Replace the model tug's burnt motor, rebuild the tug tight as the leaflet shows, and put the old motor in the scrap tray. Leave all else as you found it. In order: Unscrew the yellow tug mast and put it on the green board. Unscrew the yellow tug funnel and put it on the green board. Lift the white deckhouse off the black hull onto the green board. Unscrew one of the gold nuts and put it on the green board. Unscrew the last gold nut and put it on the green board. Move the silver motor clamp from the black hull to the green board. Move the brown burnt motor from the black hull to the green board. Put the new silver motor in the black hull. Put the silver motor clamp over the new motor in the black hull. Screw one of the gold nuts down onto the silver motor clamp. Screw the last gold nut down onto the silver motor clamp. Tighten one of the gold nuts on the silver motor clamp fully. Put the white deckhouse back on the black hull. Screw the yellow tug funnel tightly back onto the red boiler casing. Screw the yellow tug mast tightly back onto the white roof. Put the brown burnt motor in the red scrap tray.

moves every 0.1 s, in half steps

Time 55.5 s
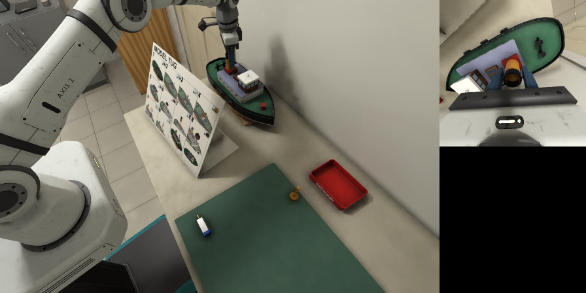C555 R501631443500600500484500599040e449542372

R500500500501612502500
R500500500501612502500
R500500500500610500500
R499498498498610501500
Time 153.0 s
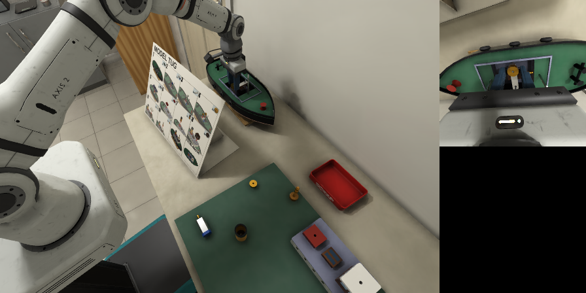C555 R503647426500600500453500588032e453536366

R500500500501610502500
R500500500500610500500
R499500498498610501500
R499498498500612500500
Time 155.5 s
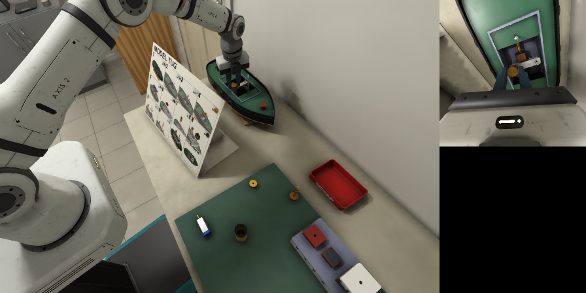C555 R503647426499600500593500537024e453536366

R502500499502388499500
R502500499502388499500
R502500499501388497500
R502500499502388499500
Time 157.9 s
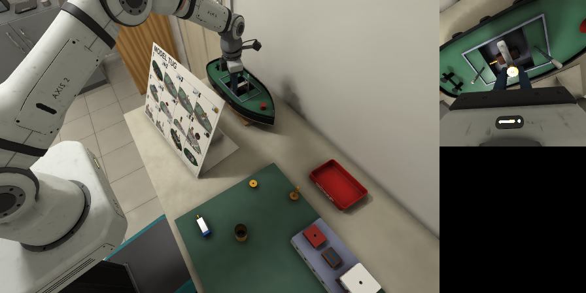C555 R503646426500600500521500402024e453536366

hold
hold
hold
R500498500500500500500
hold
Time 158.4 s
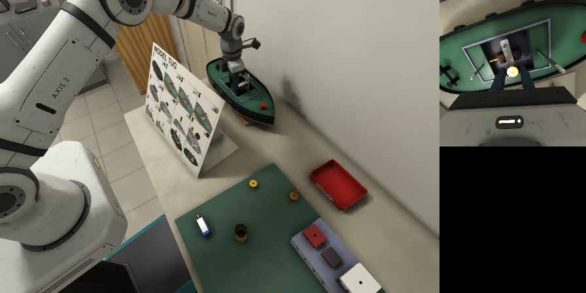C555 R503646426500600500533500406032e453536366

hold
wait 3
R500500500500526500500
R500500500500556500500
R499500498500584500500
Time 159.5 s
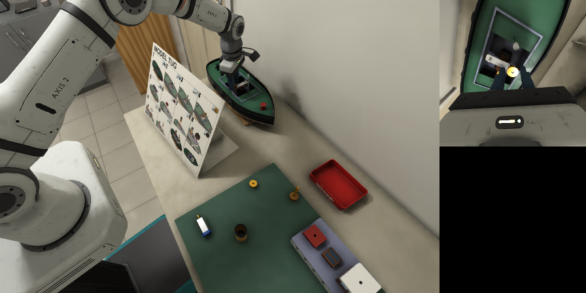C555 R503646426500600501445501417032e453536366

R500500500498610501500
R500500500500610500500
R500498500500610500500
R499498498500610500500
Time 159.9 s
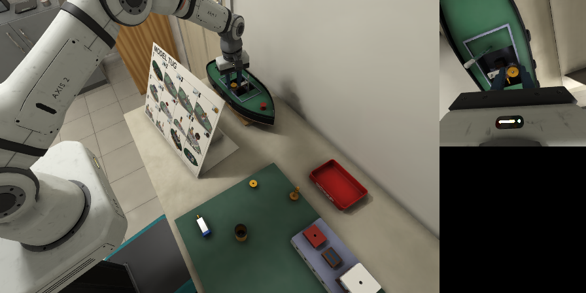C555 R503647426500600500402500480032e453536366

R500500500500610500500
R500500500500610500500
R500500500500610500500
R500500500501612502500
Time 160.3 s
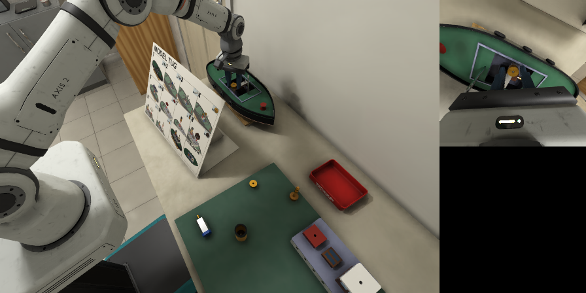C555 R503647426500600500417500555032e453536366

R500500500501612502500
R500498500498610501500
R499498498498610501500
R497500499500610500500
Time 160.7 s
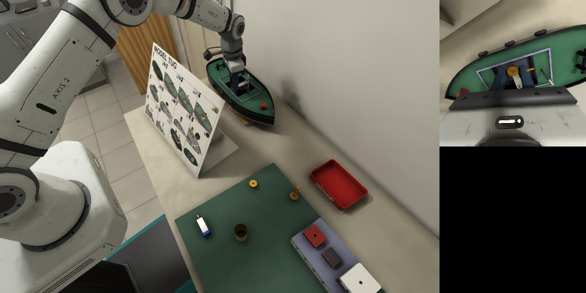C555 R503646426500600500481500598032e453536366

R499500498500610500500
R500498500500610500500
R500500500500610500500
R500500500500610500500
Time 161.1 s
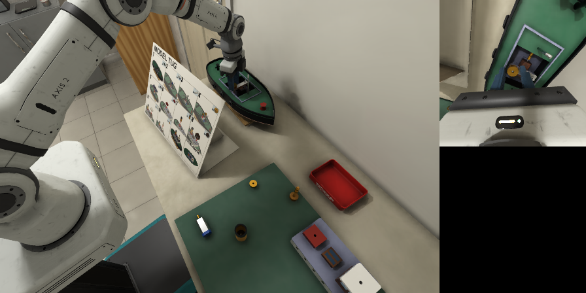C555 R503647426500600500556500583032e453536366

R500500500500610500500
R500498500500610500500
R500498500500608500500
R500498500500594500500
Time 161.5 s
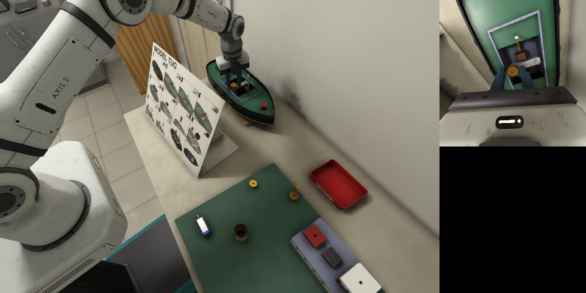C555 R503646426500600500598500520032e453536366

R500500500500574500500
R500500500500542500500
hold
hold
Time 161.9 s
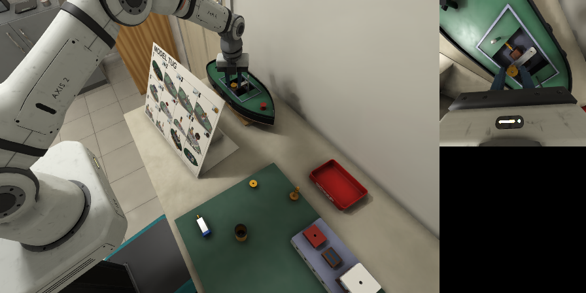C555 R503647426500600501599500485032e453536366

R500500500500500500485
hold
hold
hold
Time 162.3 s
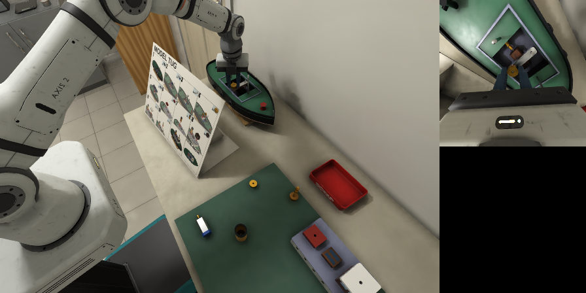C555 R503647426500600500599500485023e453536366

hold
hold
R502498499500494500500
R502498499500474500490
R502498499500446500500
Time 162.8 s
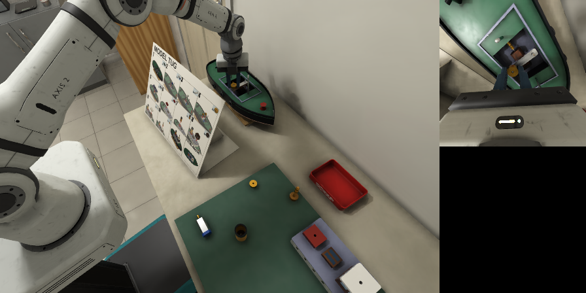C555 R503647426500600500600500497023e453536366

R502498499500418500500
R502498499500400500500
R502498499502390499500
R502498499502388499500
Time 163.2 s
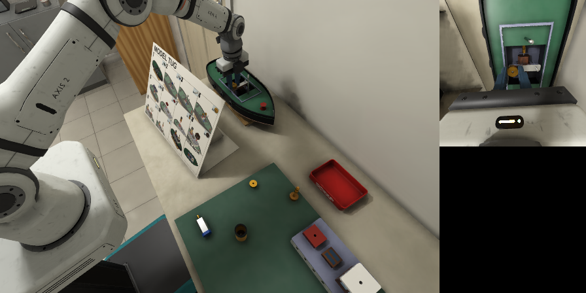C555 R503647426500600501578500562023e453536366

R502498499500388500500
R502498499499388498500
R502498499502388499500
R502498499502388499500
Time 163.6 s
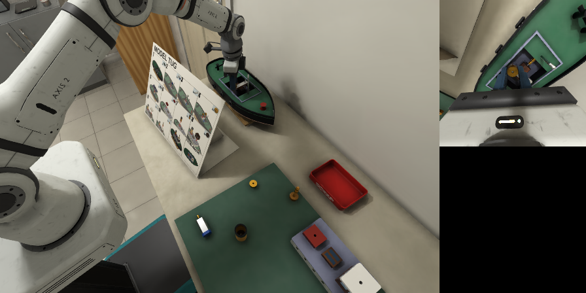C555 R503647426499600500511500599023e453536366

R502498499502388499500
R500498500501388497500
R500498500501388497500
R500498500502390499500
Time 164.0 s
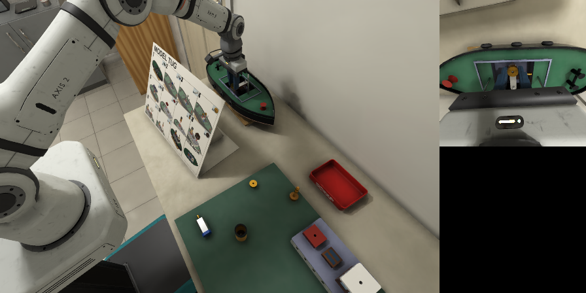C555 R503647426500600500445500583023e453536366

R499498498500390500500
R499498498500390500500
R501498497500390500500
R501498497500390500500
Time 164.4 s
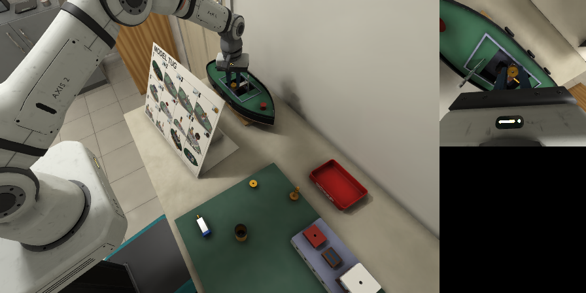C555 R503647426500600500401500511023e453536366

R501498497500388500500
R502498499502388499500
R502498499502390499500
R500498500500390500500
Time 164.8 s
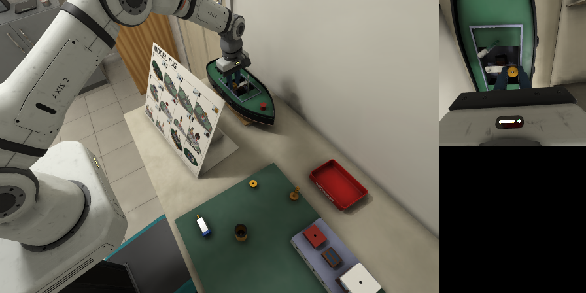C555 R503647426500600500422500437022e453536366

R500498500500390500500
R500498500502390499500
R500498500502390499500
R500498500502392499500
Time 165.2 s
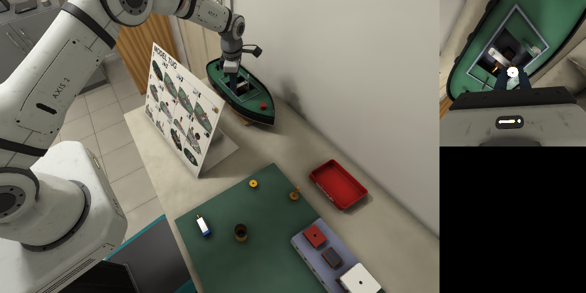C555 R503646426499600500490500401022e453536366

R500498500502406499500
R500498500502426499514
R500498500502458499509
hold
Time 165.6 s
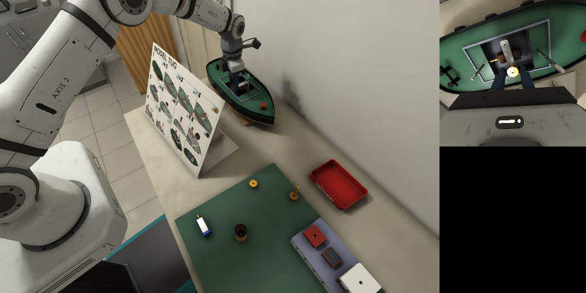C555 R503646426500600500532500405031e453536366

R499500498500498500500
hold
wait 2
R500500500500526500500
R500500500500556500500
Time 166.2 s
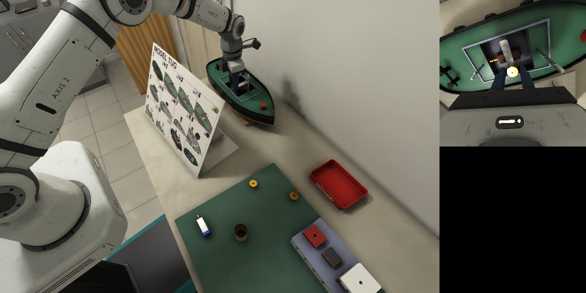C555 R503646426500600500532500405031e453536366

R500500500500584500500
R500498500500600500500
R500498500500608500500
R500498500498610501500
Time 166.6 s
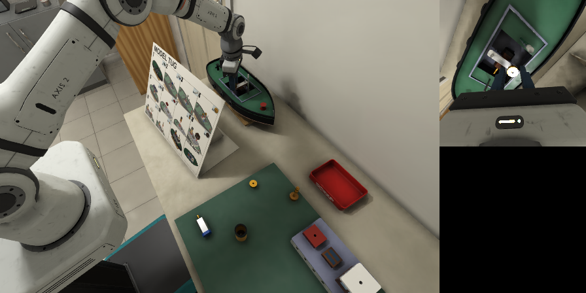C555 R503646426500600501462501407031e453536366

R500500500498610501500
R500500500498610501500
R499500498500610500500
R499500498500610500500
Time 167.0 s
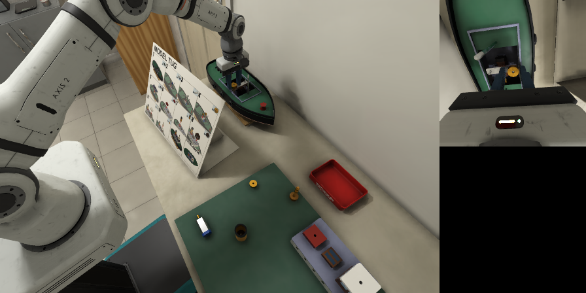C555 R503646426500600500408500461031e453536366

R500500500500610500500
R500498500498610501500
R500498500498612501500
R498500501500612500500
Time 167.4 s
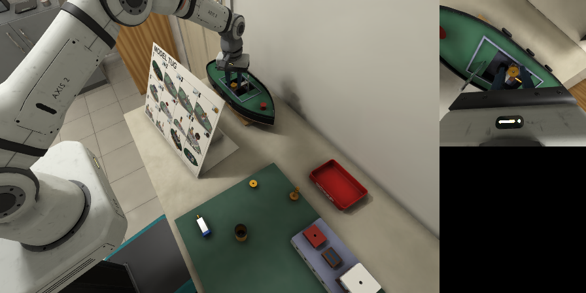C555 R503646426500600500408500538031e453536366

R498500501500610500500
R500500500500610500500
R500498500500610500500
R499500498500610500500
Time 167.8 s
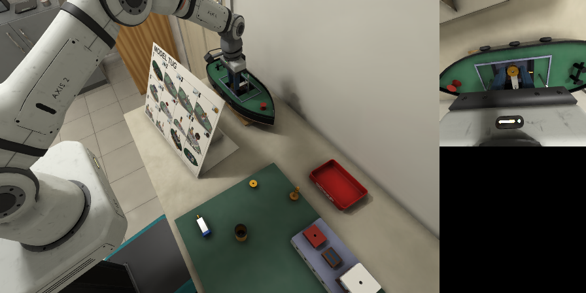C555 R503646426500600500462500593031e453536366

R500498500500610500500
R500500500500610500500
R500500500500610500500
R499500498501610502500
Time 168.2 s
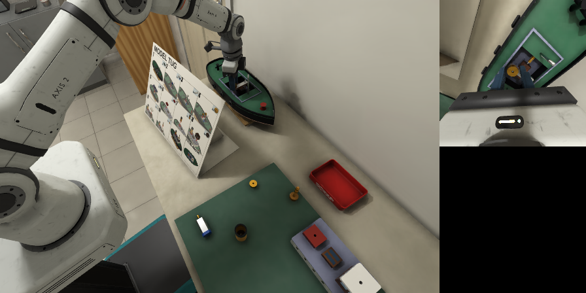C555 R503646426500600500529500596031e453536366

R500498500501612502500
R500498500498612501500
R500500500498610501500
R500500500500606500500
